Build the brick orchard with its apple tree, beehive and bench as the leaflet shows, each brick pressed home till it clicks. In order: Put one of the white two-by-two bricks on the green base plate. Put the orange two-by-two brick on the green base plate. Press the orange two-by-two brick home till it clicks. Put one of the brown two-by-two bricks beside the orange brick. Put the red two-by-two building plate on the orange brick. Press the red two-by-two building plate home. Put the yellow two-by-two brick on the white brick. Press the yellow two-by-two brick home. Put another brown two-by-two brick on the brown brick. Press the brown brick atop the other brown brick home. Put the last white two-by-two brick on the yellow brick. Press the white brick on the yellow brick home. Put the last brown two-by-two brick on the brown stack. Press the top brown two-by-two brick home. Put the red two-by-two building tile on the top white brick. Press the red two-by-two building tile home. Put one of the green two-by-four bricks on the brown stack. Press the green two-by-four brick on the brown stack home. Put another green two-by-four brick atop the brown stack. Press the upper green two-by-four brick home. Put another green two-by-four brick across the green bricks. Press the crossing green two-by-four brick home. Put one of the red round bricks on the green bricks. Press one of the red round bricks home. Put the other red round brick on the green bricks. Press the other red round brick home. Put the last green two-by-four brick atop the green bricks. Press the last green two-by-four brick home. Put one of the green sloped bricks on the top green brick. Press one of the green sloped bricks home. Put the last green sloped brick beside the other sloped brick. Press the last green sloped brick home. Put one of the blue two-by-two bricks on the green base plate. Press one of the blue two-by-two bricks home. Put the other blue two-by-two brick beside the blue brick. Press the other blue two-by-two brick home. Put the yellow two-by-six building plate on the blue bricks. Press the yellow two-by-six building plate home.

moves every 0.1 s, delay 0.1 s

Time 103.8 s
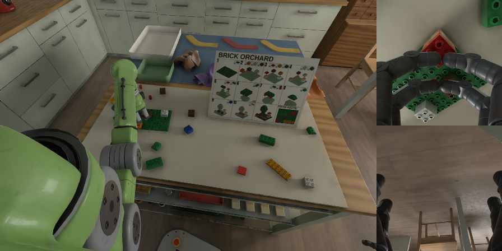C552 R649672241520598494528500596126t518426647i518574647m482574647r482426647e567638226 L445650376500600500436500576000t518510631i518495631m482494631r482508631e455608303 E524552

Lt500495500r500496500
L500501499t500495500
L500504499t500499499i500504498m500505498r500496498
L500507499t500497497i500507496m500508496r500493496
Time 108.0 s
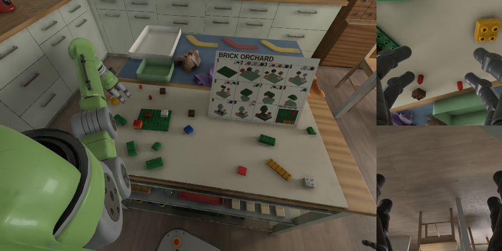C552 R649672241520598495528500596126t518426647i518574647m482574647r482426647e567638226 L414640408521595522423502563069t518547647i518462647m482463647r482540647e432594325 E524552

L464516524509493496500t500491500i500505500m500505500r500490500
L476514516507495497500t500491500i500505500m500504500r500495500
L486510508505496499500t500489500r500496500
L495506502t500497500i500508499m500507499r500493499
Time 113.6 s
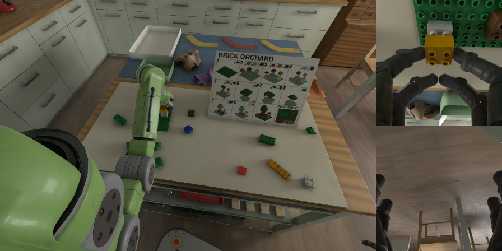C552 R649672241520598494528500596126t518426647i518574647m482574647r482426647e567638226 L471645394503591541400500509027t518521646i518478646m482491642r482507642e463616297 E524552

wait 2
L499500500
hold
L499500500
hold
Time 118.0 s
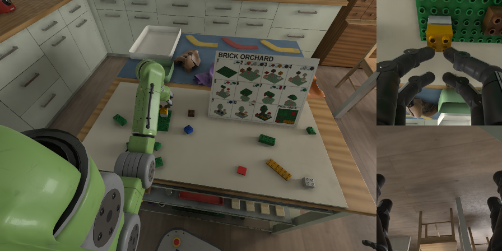C552 R649672241520598494528500596126t518426647i518574647m482574647r482426647e567638226 L471642394502592540400500507007t518510647i518488647m482488647r482511647e463614299 E524552

Lt500495500i500505500m500505500r500494500
Lt500496500i500505500m500505500
Lt500495498i500507497m500506497r500494497
L500501499t500491496i500513494m500513494r500487494
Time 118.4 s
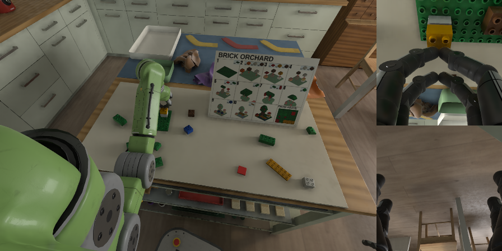C552 R649672241520598494528500596126t518426647i518574647m482574647r482426647e567638226 L471642394502592540400500507000t518506647i518493647m482493647r482506647e463614299 E524552

L500503499t500489495i500516493m500515493r500485493
L500506499t500487494i500518491m500517492r500482491
L499508499t500488494
L499509499t500489495i500516492m500515493r500485492
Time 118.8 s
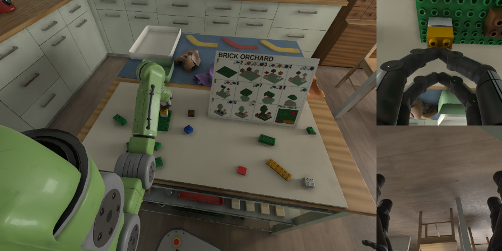C552 R649672241520598495528500596126t518426647i518574647m482574647r482426647e567638226 L471643395503592540400500507000t518504647i518494647m482494646r482505647e463615299 E524552

L499511499500500500500r500484492
L499510500t500489494i500517492m500516492
hold
L499509500t500488494i500518491m500517491r500483491
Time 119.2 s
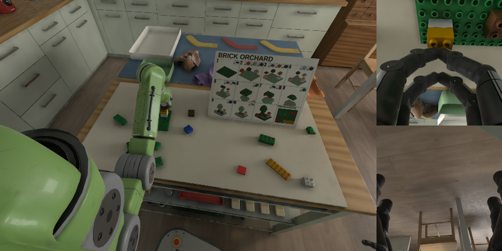C552 R649672242520598495528500596126t518426647i518574647m482574647r482426647e567638227 L471644395503591541400500507000t518504646i518494646m482494646r482505647e463616299 E524552

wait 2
Lm500517492
L499510500
L499511500
L499512500
hold
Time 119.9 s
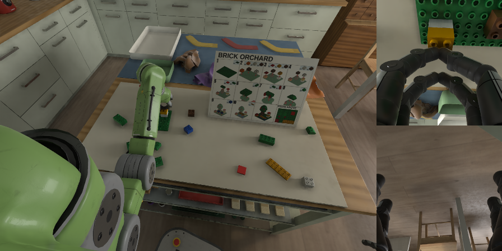C552 R649672242520598495528499596126t518426647i518574647m482574647r482426647e567638227 L471644395503591541400500507000t518504646i518494646m482494646r482505647e463616299 E524552

hold
L498504500
L499497500
L499491501
L502486500500500500500t500489495i500517492
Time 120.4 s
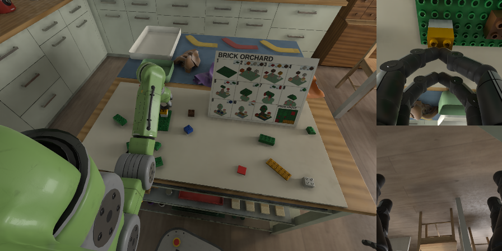C552 R649672241520598494528500596126t518426647i518574647m482574647r482426647e567638226 L471643394503592540400500507000t518504646i518494646m482494646r482505647e463615299 E524552

L513482499497500500500t500497497i500508495m500507495r500493495
L528482501495500500500t500513500i500490500m500490500r500511500
L545492504492500500500t500524500i500478500m500478500r500524500
L556505505491500501500i500477501m500477501r500524501e525484524
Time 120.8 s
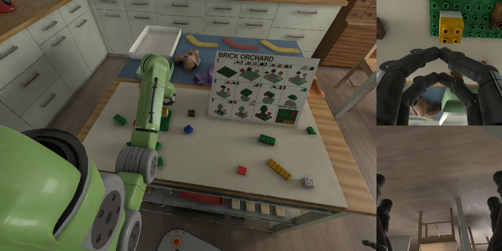C552 R649672241520598495528500596126t518426647i518574647m482574647r482426647e567638226 L480637395502594535400500507005t518511646i518491646m482490646r482509646e468608305 E524552

L556516504491500501500t500514500e526489523
L548521503492500500500
L531519501494500500500i500497500
L516514500496500499500
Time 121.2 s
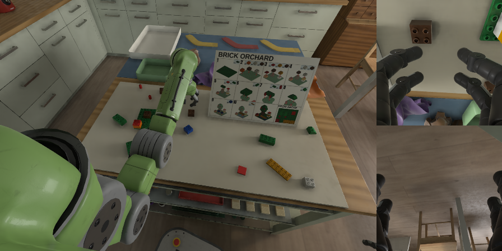C552 R649672241520598494528500596126t518426647i518574647m482574647r482426647e566638226 L499642396501597523400499507043t518530647i518471647m482471647r482529647e476604311 E524552

L504508499
L500503499
L499500500501500500500
hold
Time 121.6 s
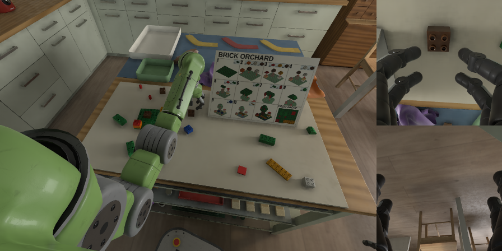C552 R649672241520598495528500596126t518426647i518574647m482574647r482426647e567638226 L504647397501598520400500507044t518530646i518470647m482470647r482530647e478603313 E524552

hold
L500508499
L500517498
L500519498501500499500
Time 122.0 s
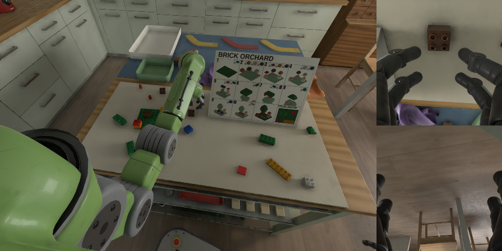C552 R649672241520598494528500596126t518426647i518574647m482574647r482426647e567638226 L504649397501598520400500507044t518530646i518470647m482470647r482530647e478605313 E524552

L499516499
L499509500
L499503499500500500500
hold
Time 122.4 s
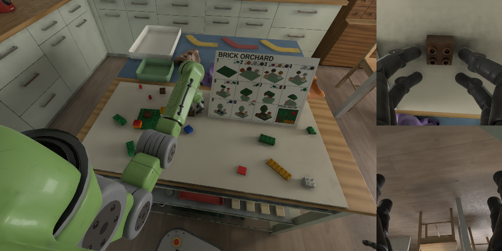C552 R649672241520598494528500596126t518426647i518574647m482574647r482426647e567638226 L504655397502598521400500507044t518530646i518470647m482470647r482530647e478608312 E524552

Lt500497500i500503500m500503500r500497500
Lt500492500i500508500m500508500r500491500
Lt500488500i500512500m500512500r500488500
Lt500488500i500512500m500512500r500488500
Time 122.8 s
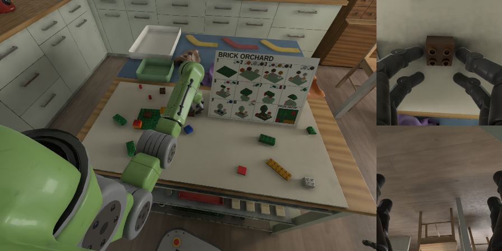C552 R649672241520598494528500596126t518426647i518574647m482574647r482426647e567638226 L504655397502598521400500507031t518523647i518476647m482476647r482523647e478608312 E524552

Lt500498499i500504499m500503499r500496499
Lt500496498i500508497m500505498r500495498
Lt500492496i500514494m500508496r500492496
hold
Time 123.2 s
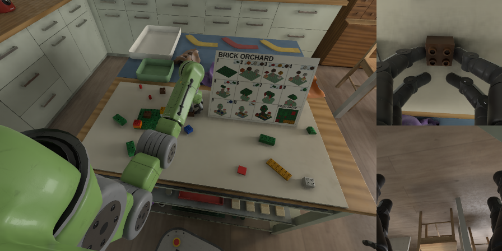C552 R649672241520598494528500596126t518426647i518574647m482574647r482426647e567638226 L504655397502598521400500507027t518522647i518479646m482484645r482515645e478608312 E524552

Lt500489496i500514495m500508497r500492497
Li500513496m500504499
Lt500489497
Lr500499500
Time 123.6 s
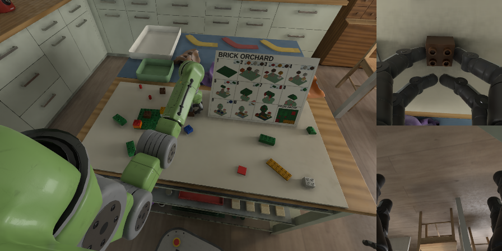C552 R649672241520598494528500596126t518426647i518574647m482574647r482426647e567638226 L504655397502598521400500507027t518521646i518479646m482492642r482507642e478608312 E524552

hold
L499499500
L499494500
L497487499
L488477499
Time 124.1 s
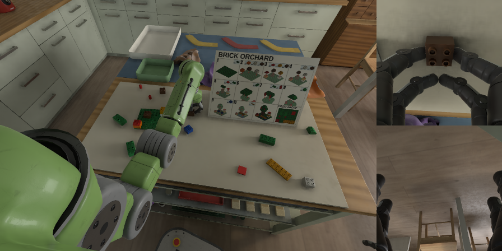C552 R649672241520598494528500596126t518426647i518574647m482574647r482426647e567638226 L504652397502598521400500507027t518521647i518479646m482492642r482507642e478607312 E524552

L475470498
L459468498
L446471498499500500500
L438478498
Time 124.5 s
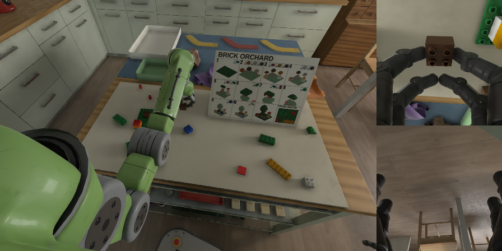C552 R649672241520598495528500596126t518426647i518574647m482574647r482426647e566638226 L489640396502598521400501507027t518521647i518479646m482492642r482507642e471603311 E524552

L434485497
L434497494499500500500
L437506492
L448514492
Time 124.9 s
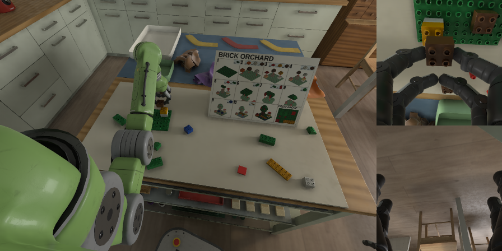C552 R649672241520598495528500596126t518426647i518574647m482574647r482426647e567638226 L462638394503598520400501507027t518521647i518479646m482492642r482507642e460603309 E524552

L461519493
L477518496
L491513498
L498506499
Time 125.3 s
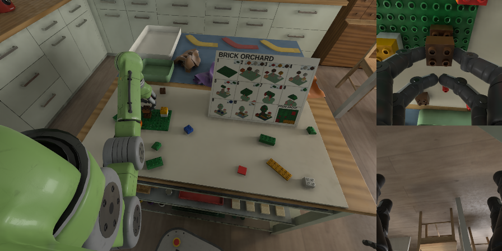C552 R649672241520598494528500596126t518426647i518574647m482574647r482426647e567638226 L451645393503598520400501507027t518521647i518479646m482492642r482507642e456607307 E524552

hold
hold
hold
Re500499500 L500502499500501501500e501505501
L500505499
